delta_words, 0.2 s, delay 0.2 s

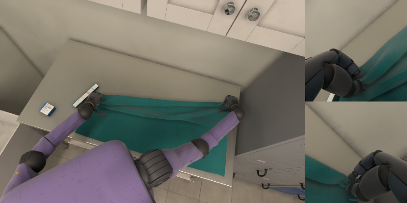R 530 1004 464, 11 97 19, 27 -22 94, 1, tips 19 29 106, 26 45 107, 7 45 107. L -253 1005 460, 1 97 25, -7 25 -97, 0, tips 16 -31 106, 26 -46 108, 7 -46 108. Camera 1034, 6 91 42, 100 -7 0

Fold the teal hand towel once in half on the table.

R right 1 away 3 close 1t498498499i500510499m500514501 L right 0 tipaway 0 open 1t502495496i500498496m500495498
